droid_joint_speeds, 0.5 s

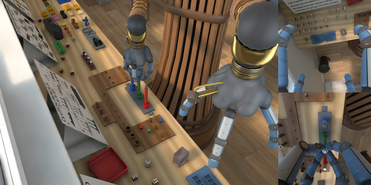R joints -28 -5 5 101 0 -95 -78, 469 -85 153, 0 0 -100, -19 98 0, 13, tips 0 -16 178, 17 0 179, 0 17 178, -16 0 178. L joints 7 51 3 61 -2 -113 80, 849 359 480, 0 0 -100, 0 -100 0, 195, tips 0 110 179, 110 0 179, 0 -110 179, -110 0 179. Torso joints 632. Camera 1302 361 1020, -61 -33 -72, -45 89 -2

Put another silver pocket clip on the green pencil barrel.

[0.00, 0.00, 0.00, -0.04, 0.00, 0.04, 0.00, 0.95, 0.000, -0.001, 0.002, 0.003, 0.000, 0.002, -0.001, 0.002, 0.002, -0.005, -0.001, 0.003, 0.00, 0.00, 0.00, 0.00, 0.00, 0.00, 0.00, 0.00, 0.000, 0.000, 0.000, 0.000, 0.000, 0.000, 0.000, 0.000, 0.000, 0.000, 0.000, 0.000, 0.000]
